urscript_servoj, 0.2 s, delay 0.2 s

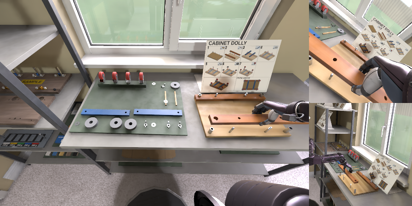R joints 105 122 -104 112 84 -54 7, 292 -505 135, 3 10 -99, 97 -25 0, 34, tips 12 15 104, 17 62 105, 3 62 106, -11 63 102, -23 69 92. Torso joints 581. Base. Head -15 49. Camera 125 -24 559, 64 -17 -75, -26 -97 0
servoj([1.8368, 2.1271, -1.8216, 1.9536, 1.4592, -0.9461, 0.1200])
rq_move(146)
set_thumb([0.012, 0.015, 0.104])
set_index([0.017, 0.062, 0.105])
set_middle([0.003, 0.062, 0.106])
set_ring([-0.011, 0.063, 0.102])
set_little([-0.023, 0.069, 0.092])
set_torso([0.581])
set_base([0.000, 0.000, 0.0000])
set_head([-0.2614, 0.8539])

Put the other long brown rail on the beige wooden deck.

servoj([1.8335, 2.1224, -1.8470, 1.9334, 1.4630, -0.9258, 0.1042])
rq_move(193)
set_thumb([0.013, 0.042, 0.096])
set_index([0.017, 0.047, 0.102])
set_middle([0.003, 0.054, 0.103])
set_ring([-0.010, 0.059, 0.101])
set_head([-0.2593, 0.8542])
